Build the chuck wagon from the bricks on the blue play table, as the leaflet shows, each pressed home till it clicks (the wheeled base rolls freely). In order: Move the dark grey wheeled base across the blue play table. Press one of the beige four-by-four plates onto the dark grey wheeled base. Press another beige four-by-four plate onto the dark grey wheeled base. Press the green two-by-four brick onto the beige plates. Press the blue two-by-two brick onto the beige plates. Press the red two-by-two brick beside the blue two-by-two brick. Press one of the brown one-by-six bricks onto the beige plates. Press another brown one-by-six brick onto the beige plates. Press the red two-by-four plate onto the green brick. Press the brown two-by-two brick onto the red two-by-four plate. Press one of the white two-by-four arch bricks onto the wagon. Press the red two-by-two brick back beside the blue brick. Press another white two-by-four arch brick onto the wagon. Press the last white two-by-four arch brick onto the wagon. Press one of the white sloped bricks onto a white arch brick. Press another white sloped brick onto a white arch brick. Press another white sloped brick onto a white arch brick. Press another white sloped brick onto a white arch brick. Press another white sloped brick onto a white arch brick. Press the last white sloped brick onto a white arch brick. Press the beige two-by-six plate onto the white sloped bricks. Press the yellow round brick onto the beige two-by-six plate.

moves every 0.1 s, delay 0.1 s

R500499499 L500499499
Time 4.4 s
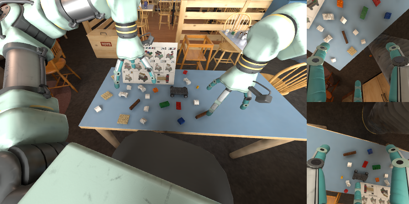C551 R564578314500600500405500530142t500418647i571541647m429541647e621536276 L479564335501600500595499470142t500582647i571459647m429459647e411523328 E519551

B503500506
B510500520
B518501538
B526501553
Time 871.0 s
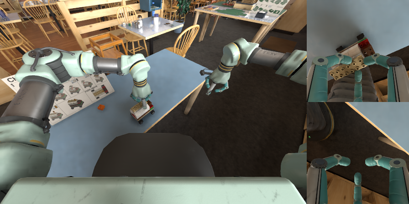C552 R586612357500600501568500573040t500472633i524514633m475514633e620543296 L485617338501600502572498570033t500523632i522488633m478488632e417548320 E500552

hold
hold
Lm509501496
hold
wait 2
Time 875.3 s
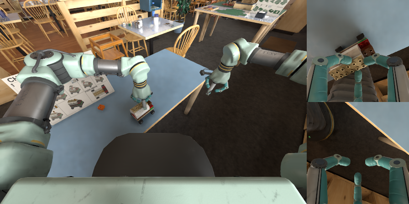C552 R586612358500600501568500573040t500472633i524514633m475514633e620543296 L485619338502600502572498570033t500523632i522488633m478488632e417549320 E500552

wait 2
Li495500498m505500498
Lt500500499i499500500m501500500
Lt500502500i501499500m499499500
Lt500503500i503498500m497498500
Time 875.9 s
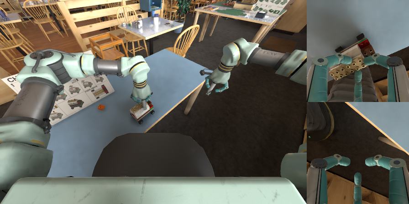C552 R586612358500600501568500573040t500472633i524514633m475514633e620543296 L485619338502600502572498570033t500523631i522488633m478488632e417549320 E500552

Lt500505501i504498500m496498500
Lt500505501i504498500m496498500
Li503498500m498498500
Lt500503500
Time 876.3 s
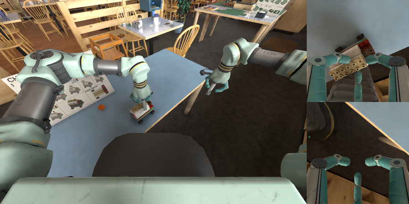C552 R586612357500600501568500573040t500472633i524514633m475514633e620543296 L485619338502600502572498570043t500529632i526486633m474486632e417549320 E500552

hold
Lt500501500
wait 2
L499496499
L499493499
L499490499
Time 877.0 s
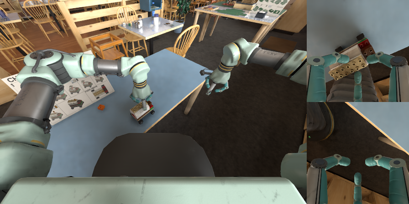C552 R586612357500600501568500573040t500472633i524514633m475514633e620543296 L485619338502600502572498570046t500531632i527485633m473485633e417549320 E500552

L499489499
L499491499
hold
hold
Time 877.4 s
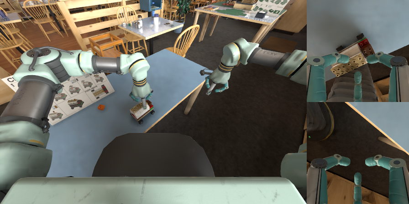C552 R586612357500600501568500573040t500472633i524514633m475514633e620543296 L485616338502600502572498570046t500531632i527485633m473485633e416547320 E500552

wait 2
L497497496t500497500i495502500m504502500
L494495493
L492495491t500497500i495503500m504502500
L491496491499500500500t500495500i495503500m504502500
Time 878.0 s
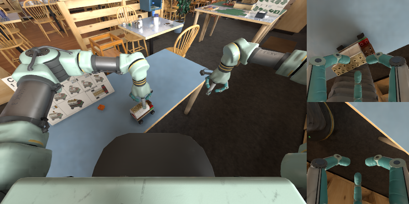C552 R586612357500600501568500573040t500472633i524514633m475514633e620543296 L484615338502600502572498570040t500529632i524486633m476486633e416547320 E500552

L492498491t500495500i495503500m504502500
L492499491i495503500m504503500
L492500491499500501500t500497500i495503500m504503500
L491501491t500497500i495503500m504503500
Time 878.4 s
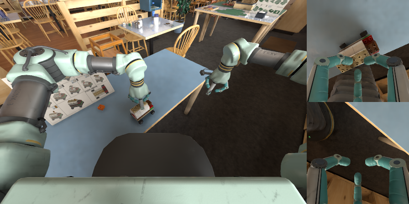C552 R586612358500600501568500573040t500472633i524514633m475514633e620543296 L482615335502600501572498570029t500524632i518489633m480489633e413546319 E500552

Lt500497500i495503500m504502500
Lt500496500i495503500m504502500
Lt500496500i495503499m504502500
Lt500496500i495503499m504502500
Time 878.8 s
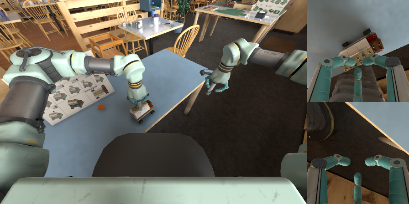C552 R586612358500600501568500573040t500472633i524514633m475514633e620543296 L480615333501600501572499570018t500520633i512493633m485491633e412546318 E500552

Lt500496500i495503500m504502500
Lt500495500m504502500
Lt500495500i496503500m504503500
Lt500495500i497502500m504503500
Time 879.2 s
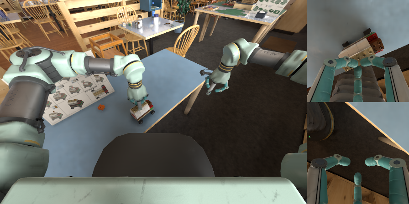C552 R586612358500600501568500573040t500472633i524514633m475514633e620543296 L480615333501600500572499570007t500514633i507496633m490494633e412546318 E500552

Lt500495500m505503500
L499500499t500495500m505502500
L499503499t500495500
L499505499t500498498i496502497m504502497
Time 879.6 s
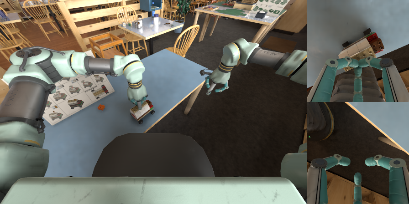C552 R586612358500600501568500573040t500472633i524514633m475514633e620543296 L480615333501600500572499570000t500509633i506497634m493496634e412546318 E500552

L499507499t500495496i492504494m508505494
L499508499t500492494i488507490m512507490
L499509499t500489492i485508487m515508487
L499511499t500490493
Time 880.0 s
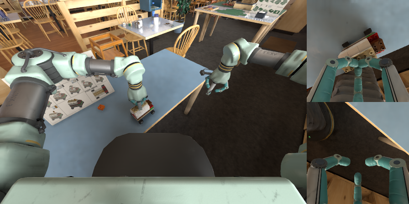C552 R586612358500600501568500573040t500472633i524514633m475514633e620543296 L480617333501600500572499570000t500508633i505498633m494497633e412548318 E500552

L498514499m514507489
L498515499i486507489
L498517498m514507490
L498516498
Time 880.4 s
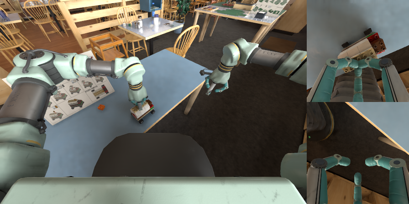C552 R586612358500600501568500573040t500472633i524514633m475514633e620543297 L480618334501600501572499570000t500507631i505498632m494497632e412548319 E500552

L497517498
L497517498t500491495
L497518498
Li486508491
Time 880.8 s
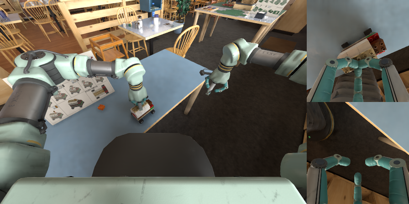C552 R581607360500600501568500573040t500472633i524514633m475514633e616538299 L476613336501600501571498570000t500507631i505497631m494497631e408544321 E500552

L497519497
hold
hold
hold
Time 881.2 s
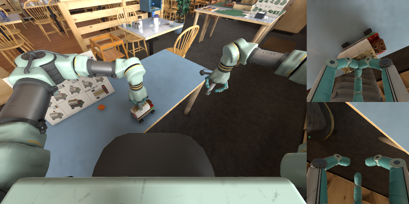C552 R581607360500600501568500573040t500472633i524514633m475514633e615538299 L476613336501600501571498570000t500507631i505498631m494497631e408544321 E500552

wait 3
L496517497
L496513497
L496508497
L497504497
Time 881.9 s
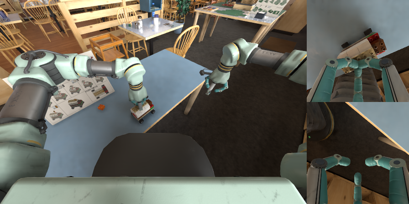C552 R581607360500600501568500573040t500472633i524514633m475514633e615538299 L476613336501600501571499570000t500507631i505498631m494497631e408544321 E500552

L497502498
L498501498
L498501498
L498500498
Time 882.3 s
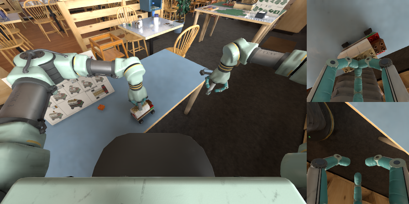C552 R586612358500600501568500573040t500472633i524514633m475514633e620543296 L480618333501600500572499570000t500507632i505498632m494498632e412548319 E500552

Li486507489
hold
hold
L499499499
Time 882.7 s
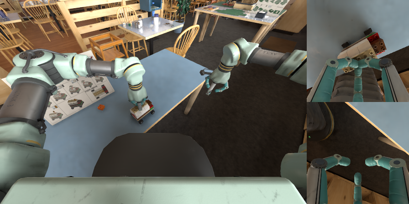C552 R586612358500600501568500573040t500472633i524514633m475514633e620543296 L480618333501600500572499570000t500507632i505498633m494497632e412548318 E500552

hold
L499498499
L499497499
L499496499
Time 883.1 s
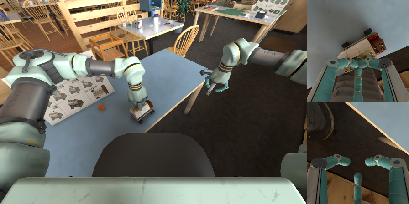C552 R586612358500600501568500573040t500472633i524514633m475514633e620543296 L480618333501600500572499570000t500507632i505497633m494497633e412548318 E500552

L499495499
L500493499
L500491499
L500489499
